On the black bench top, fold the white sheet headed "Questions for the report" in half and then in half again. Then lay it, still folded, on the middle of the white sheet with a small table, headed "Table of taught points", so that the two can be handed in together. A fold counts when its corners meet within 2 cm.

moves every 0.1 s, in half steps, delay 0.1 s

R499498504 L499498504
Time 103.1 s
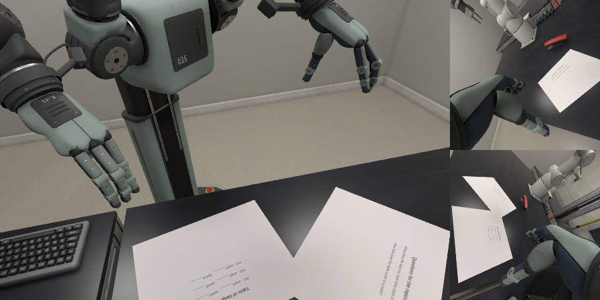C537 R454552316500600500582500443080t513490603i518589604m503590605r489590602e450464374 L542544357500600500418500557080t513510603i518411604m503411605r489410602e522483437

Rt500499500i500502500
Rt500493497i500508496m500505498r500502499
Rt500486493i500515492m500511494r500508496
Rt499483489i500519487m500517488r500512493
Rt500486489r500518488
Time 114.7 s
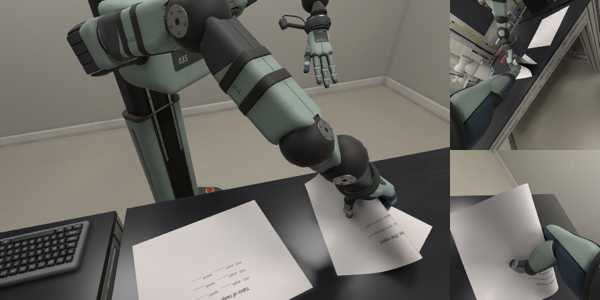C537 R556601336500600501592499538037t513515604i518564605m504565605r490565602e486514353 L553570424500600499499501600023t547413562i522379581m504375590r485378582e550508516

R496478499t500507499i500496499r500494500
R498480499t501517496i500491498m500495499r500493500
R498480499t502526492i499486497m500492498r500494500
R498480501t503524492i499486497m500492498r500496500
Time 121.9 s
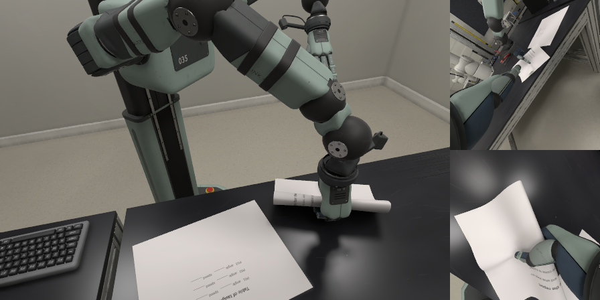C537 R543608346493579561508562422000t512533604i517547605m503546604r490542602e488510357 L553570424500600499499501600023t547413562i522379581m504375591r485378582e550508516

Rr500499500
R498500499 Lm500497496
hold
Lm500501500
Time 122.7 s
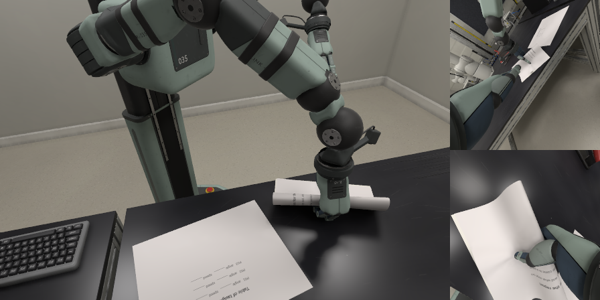C537 R543608346495586550509550414002t512532604i517547605m503547604r490542602e489507361 L553570424500600499499501600025t547413562i522379581m504372587r485378582e550508516

R498500501468500497500t500497500i500503500m500503501r500507500 Lm500500499
R496500499468500497500t500496500i500505500m500504500r500509500
R497502497466500495500m500503501r500506500 Lm500501500
R499502498466500495500t501494500i501508501m500507501r500507500e518508538 Lm500497496
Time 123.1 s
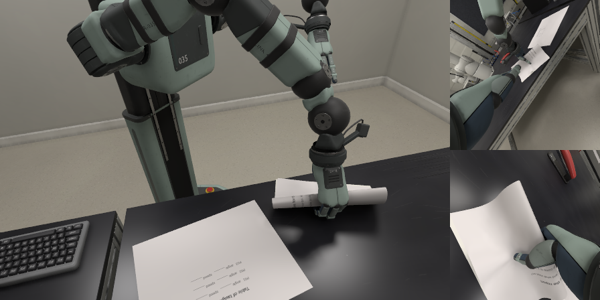C537 R543608345497596528510528405007t512529604i517548604m503549604r490550602e493505370 L552570424500600499499501600023t547413562i522379581m504375590r485378582e550508516

R499502498468500497500t501497500m500505501r500503500e517516530
R496502499469500498500t500495500i501510501m500509501r500505500e516520525
R496504499473500499500t500498500i500507501m500505501r500502500e513522520
R497504495480500498500t500496500i500510501m500508500r500505500
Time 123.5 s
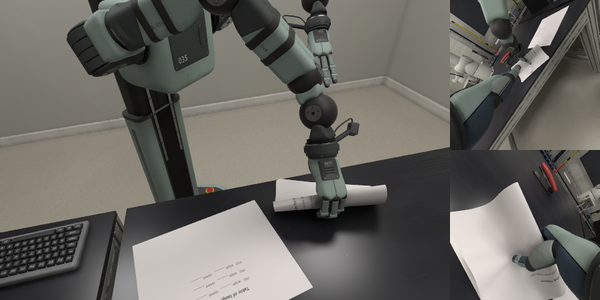C537 R543609344500600506511506401020t513524604i518556605m503556605r490555602e495507376 L553570424500600499499501600024t547413562i522379581m504374589r485378582e550508516

R497502495486500498500i500506501m500505500r500503500e509520505
R498502493490500499500t500494500i500509500m500508500r500505500
R498500493492500500500t500496500i499505500m500501500r500502500 Lm500501500
R498500493494500500500t500493500i499505500m500502500r500505500e503514497 Lm500497496
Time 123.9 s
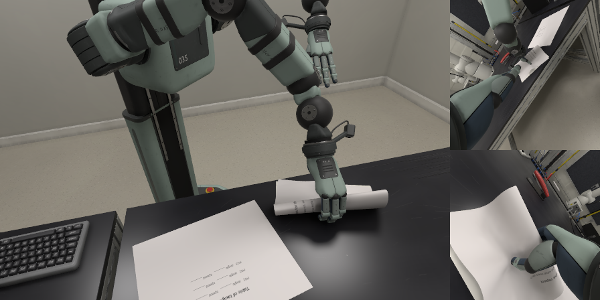C537 R543609343500600498511498401033t512518604i518565606m503563605r490560602e496510377 L553570424500600499499501600023t547413562i522379581m504374590r485378582e550508516

R498500493496500499500i500499500e501514488
R498500493498500499500t500492500i500501500m500504500r500506500e500512485 L498498499
R498500493i500499500m500502500e499510487 Lm500497496
R498500493t500492500i500504500m500505500r500506500e499510487
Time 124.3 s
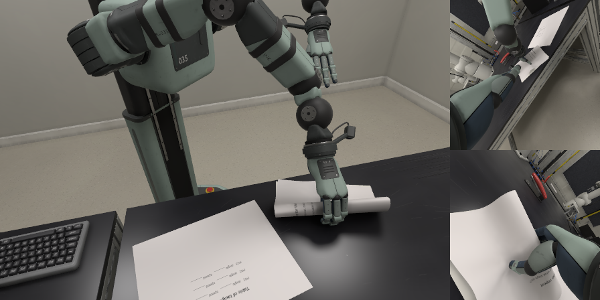C537 R543608341500600496511496401041t513512604i517566606m503565605r490566602e496511375 L553570424500600499499501600024t547413562i522379581m504374589r485378582e550508516

R498500493t500495500i500502500m500502500r500503500e499510487 Lm500501500
R498500493t500493499i500505500m500505500r500505500 Lm500497497
R496500491t500496499i500502500m500503500r500502500
R496500491t501493499i500505500m500505500r500505500
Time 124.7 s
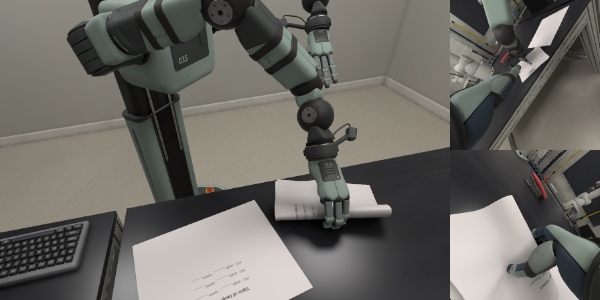C537 R543609340500600496511496401052t513505604i517570606m503570605r490571602e496512372 L553570424500600499499501600024t547413562i522379581m504373588r485378582e550508516

R498500491t500496500 Lm500500499
R498498491t500493500i500506500m500506500r500506500 Lm500500499
R498498493t500496501i500503500m500504500r500503500
R498500493t500494500i500505500m500506500r500505500 Lm500501500
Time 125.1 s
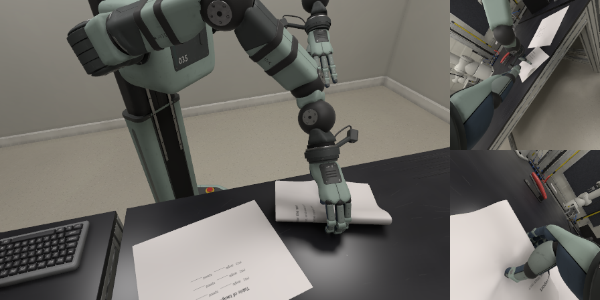C537 R544608338500600496511496401064t513498604i518575606m503576605r490576602e496512372 L553570424500600499499501600024t547413562i522379581m504374590r485378582e550508516

R498500491t500497500m500503500 Lm500497496
R498500491t500495500i500506500m500506500r500506500
R498500493t500493499i500508500m500508500r500508500
Rt501491498m500509500r500507500
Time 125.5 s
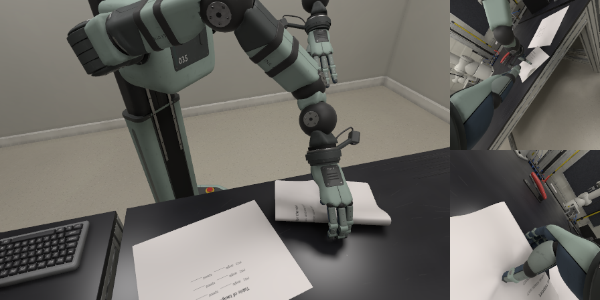C537 R544609336500600496511496401078t512492604i518583606m503582605r490583603e495512371 L553570424500600499499501600024t547413562i522379581m504374589r485378582e550508516

Rt501493497i500506499r500506500
hold
Rt500501500
Rt499504502m500501500
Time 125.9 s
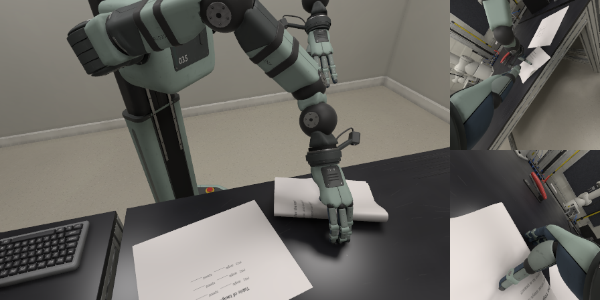C537 R544609336500600496511496401080t513485601i518588605m503588605r489589602e495512371 L553570424500600499499501600024t547413562i522379581m504374589r485378582e550508516

Rt499505502 Lm500501500
Lm500497496
hold
R498498499498500499500t500502501
R499494502490496497500 Lm500497496
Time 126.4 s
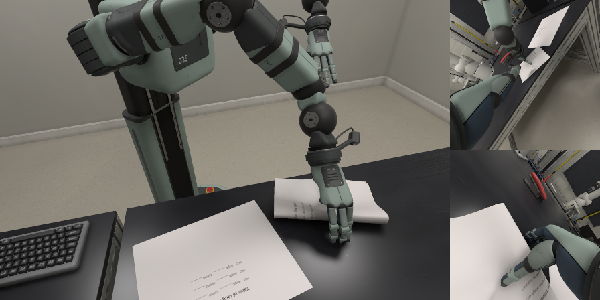C537 R544609336500600495511495401080t512490603i518588605m503589605r489589602e496512371 L553570424500600499499501600024t547413562i522379581m504374589r485378582e550508516

R502492507480490497500
R503490511472484494500e511516520 Lm500501500
R503490513470484496500t500503501i500499501m500499500e510522515 Lm500497497
R499490512469488493500m501500500r500496500e512528518
